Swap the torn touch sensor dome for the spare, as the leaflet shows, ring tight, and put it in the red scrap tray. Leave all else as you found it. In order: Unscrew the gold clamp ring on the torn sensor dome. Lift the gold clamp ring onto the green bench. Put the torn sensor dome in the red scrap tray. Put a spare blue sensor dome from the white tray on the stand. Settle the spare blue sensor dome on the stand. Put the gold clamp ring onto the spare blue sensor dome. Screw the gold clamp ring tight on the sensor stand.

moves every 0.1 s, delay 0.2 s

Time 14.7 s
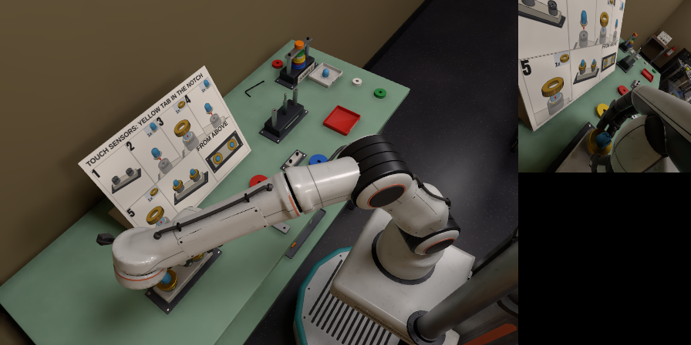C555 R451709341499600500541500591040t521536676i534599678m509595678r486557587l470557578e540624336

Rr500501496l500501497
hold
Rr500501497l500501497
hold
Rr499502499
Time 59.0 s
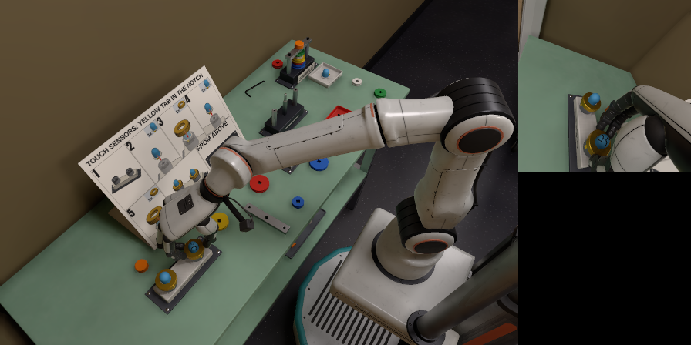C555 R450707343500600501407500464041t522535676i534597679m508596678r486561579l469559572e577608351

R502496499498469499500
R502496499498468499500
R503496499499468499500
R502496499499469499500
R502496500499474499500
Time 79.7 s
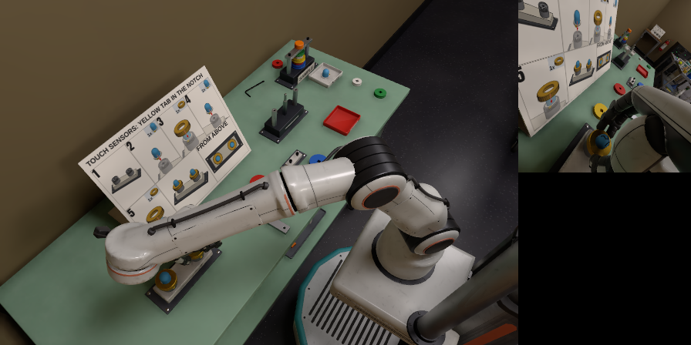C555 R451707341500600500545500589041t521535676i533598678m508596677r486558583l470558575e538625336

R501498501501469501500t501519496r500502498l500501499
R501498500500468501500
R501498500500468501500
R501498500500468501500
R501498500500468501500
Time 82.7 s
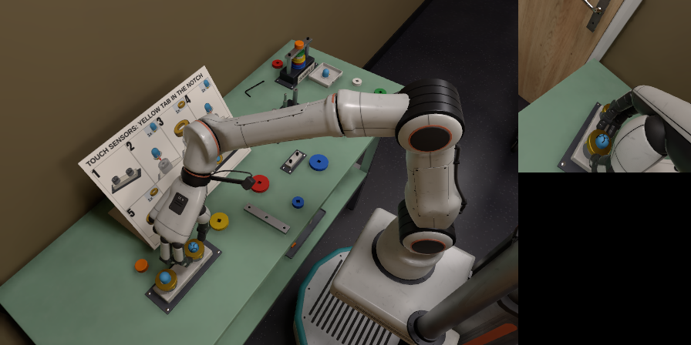C555 R450706342500600500456500410041t521536677i534598678m508597678r486560579l469560572e559613356

R501500502500487499500
hold
hold
R502500501
hold
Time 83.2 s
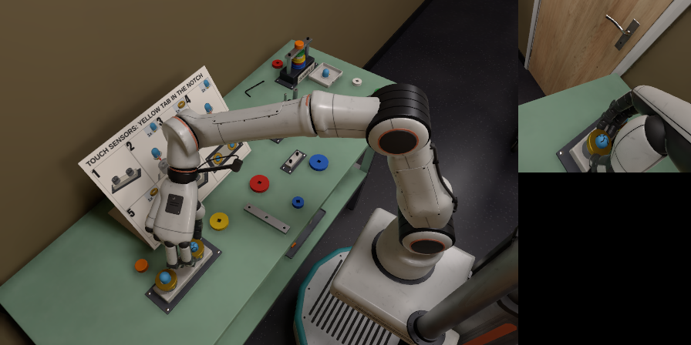C555 R449706342500600500476500403041t521536677i534599678m508597678r486560579l469560572e552616357

hold
hold
R501498500
R501497500
R501495500
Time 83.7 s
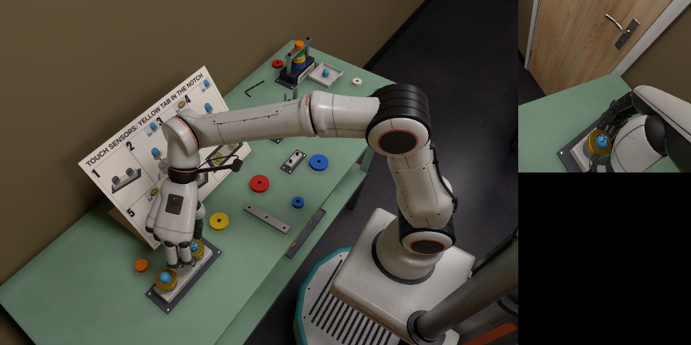C555 R450706342500600500475500403041t521536677i534599678m508597678r486560579l469560572e552616357

R501492501
R501490501
R502490500
R502490500t501517496i499489498r499501500
R501489500
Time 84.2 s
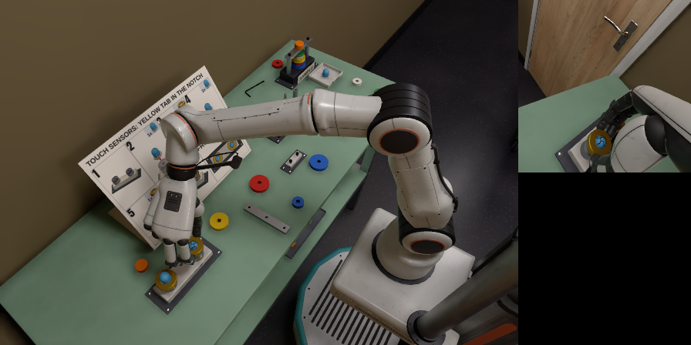C555 R449703342500600500475500403041t521536677i534599678m508597678r486560579l469560572e552615357

R501489501
R501489501
R502490501
R502492500
R501494500
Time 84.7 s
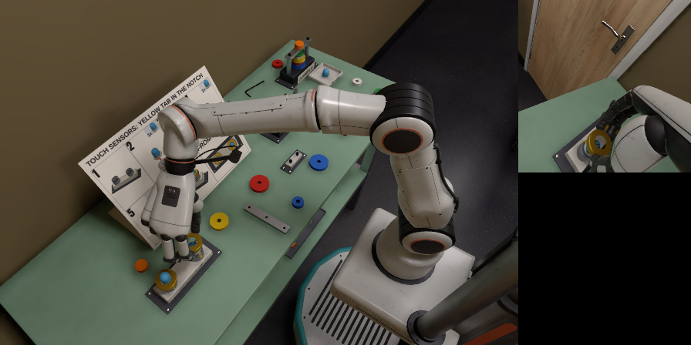C555 R449698342500600500475500403041t521535677i534598678m508596677r485561579l469560572e554615357

R501495500
hold
hold
hold
R505498502500502500500
R509497503500504500500
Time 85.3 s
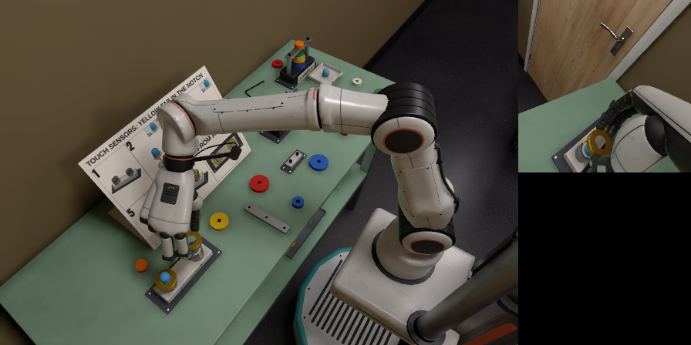C555 R449696342500600500475500403041t521535677i534598678m508596677r485561579l469560572e554615357

R514497505500506500500
R517498507500509500500
R521498508500512500500
R525499509500513500500
R527501510500514500500
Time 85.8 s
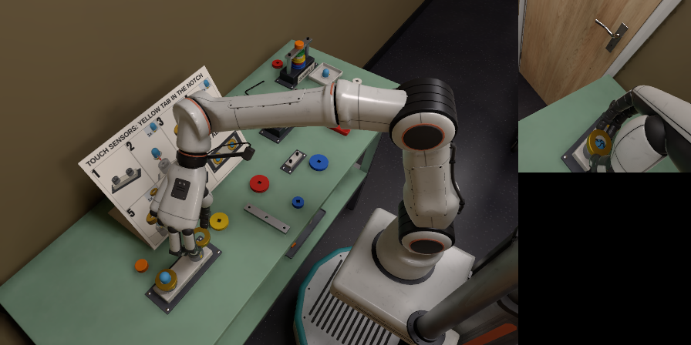C555 R455695344501600500464500407041t521535677i534598678m508596677r485561579l469560572e561612356

R527502510500514500500
R526505510501514500500
R525508510501514500500
R523511509500514500500i498490497m500492498
R522514508500514500500
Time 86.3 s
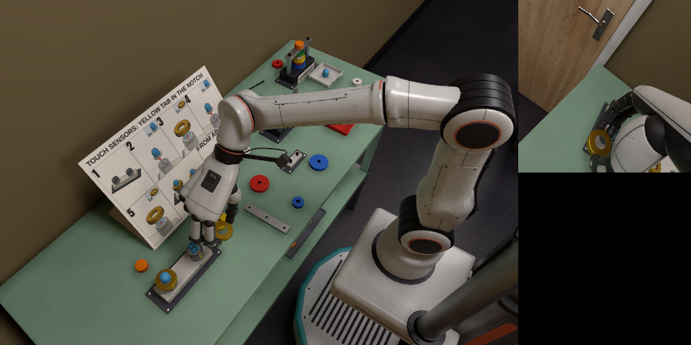C555 R470698350500600499438500421041t521535677i534598678m508596677r485561579l469560572e583607352

R519517507501514500500
R516520506501514500500
R512523505501514500500
R509524504500514500500
R506521502500512500500
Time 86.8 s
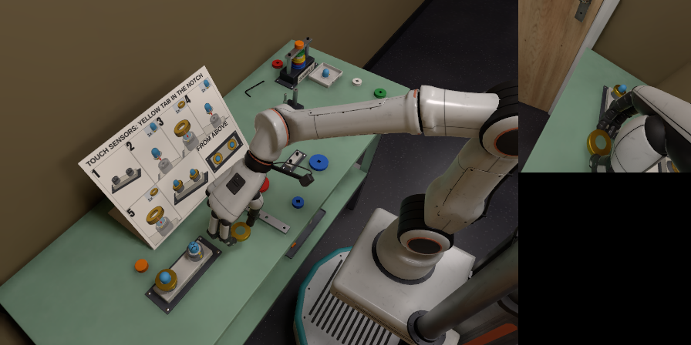C555 R479707354500600499421500439041t521535677i533598678m508596678r485561579l469560572e594607348

R504518502501510500500
R502513501501507500500
R502509500501505500500
R501504500
hold
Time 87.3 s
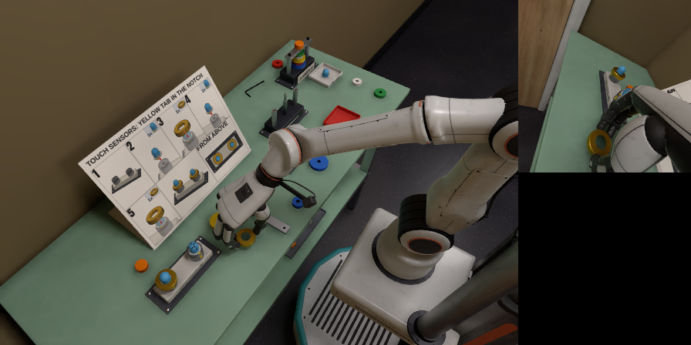C555 R481717355501600499411500455041t521535677i533598678m508596678r485561579l469560572e597607347

R500499500500500501500
hold
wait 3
R500500501
hold
hold
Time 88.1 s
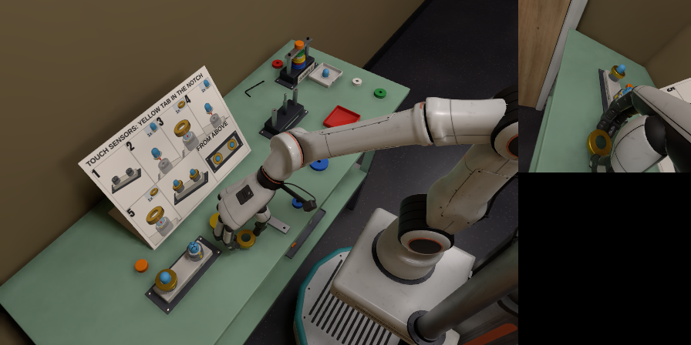C555 R481718354500600500410500456041t521535677i533598678m508596678r485561579l469560572e598607347

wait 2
R500500500
R500501500
hold
R501502500
R501502500
